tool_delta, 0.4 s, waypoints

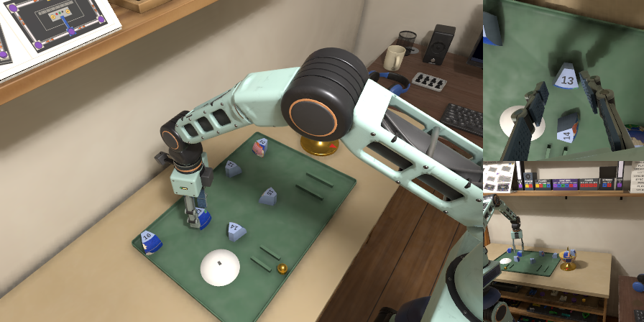R -137 732 531, 0 100 0, 21 0 98, 54. Base. Camera 791, -2 72 70, 100 3 0

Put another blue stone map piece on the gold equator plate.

R500500514500500500477 B500500500
